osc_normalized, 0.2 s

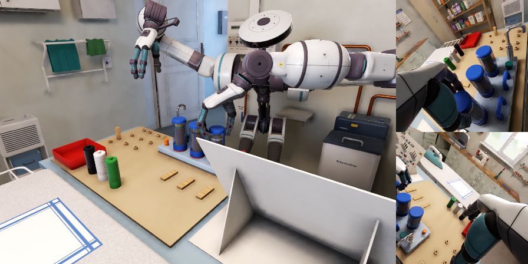R 576 -386 328, 0 0 -100, 100 0 0, 119, tips 21 -13 152, 30 130 154, 6 130 155. L 711 -49 161, 0 0 -100, -49 87 0, 47, tips 21 -23 153, 30 -92 155, 5 -88 154. Base. Camera 1444 192 479, -85 -36 -38, -38 92 -2

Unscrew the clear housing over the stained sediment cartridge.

[0.000, 0.000, 0.000, 0.000, 0.000, 0.000, -1.00, 0.000, 0.000, 0.000, 0.000, 0.000, 0.000, 0.000, 0.000, 0.000, 0.004, 0.003, 0.014, 0.000, 0.002, 0.181, 0.46, 0.000, 0.000, 0.000, 0.000, 0.000, 0.000, 0.000, 0.000, 0.000, 0.000, 0.000, 0.000]
